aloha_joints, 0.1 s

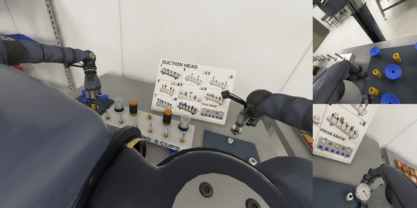R joints 108 70 -124 102 57 -53 68, 568 -423 89, 0 0 -100, 93 -36 0, 37, tips 15 20 124, 24 72 125, 6 72 125, -10 42 56, -22 42 51. L joints 89 40 -107 57 129 -97 -127, 538 304 59, 0 0 -100, 78 63 0, 24, tips 15 -27 124, 23 -66 126, 6 -66 125, -10 -40 66, -21 -39 59. Torso joints 703. Base. Camera 20 -189 489, 81 21 -55, 30 -95 8
[1.545, 0.697, -1.862, 0.999, 2.244, -1.692, -2.219, 0.25, 0.015, -0.027, 0.124, 0.023, -0.066, 0.126, 0.006, -0.066, 0.125, -0.010, -0.040, 0.066, -0.021, -0.039, 0.059, 1.888, 1.213, -2.157, 1.774, 0.999, -0.929, 1.186, 0.38, 0.015, 0.020, 0.124, 0.024, 0.072, 0.125, 0.006, 0.072, 0.125, -0.010, 0.042, 0.056, -0.022, 0.042, 0.051, 0.703, 0.000, 0.000, 0.000]

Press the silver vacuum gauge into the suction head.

[1.545, 0.698, -1.862, 0.999, 2.244, -1.692, -2.219, 0.25, 0.015, -0.027, 0.124, 0.023, -0.066, 0.126, 0.006, -0.066, 0.126, -0.010, -0.040, 0.066, -0.021, -0.039, 0.059, 1.904, 1.208, -2.142, 1.793, 1.010, -0.964, 1.190, 0.23, 0.017, 0.040, 0.120, 0.022, 0.062, 0.123, 0.006, 0.063, 0.122, -0.010, 0.042, 0.056, -0.021, 0.042, 0.052, 0.703, 0.000, 0.000, 0.000]
